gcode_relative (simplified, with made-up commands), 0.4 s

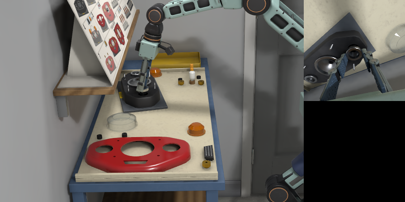R 701 -68 104, 25 -5 -97, 17 98 0, 44. Base. Camera 524 1719 809, 7 -91 -40, -100 -6 -5

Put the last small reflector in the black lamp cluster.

G91 G1 X0.0 Y-0.2 Z-7.6 A0.0 B0.0 C0.0 S33.7
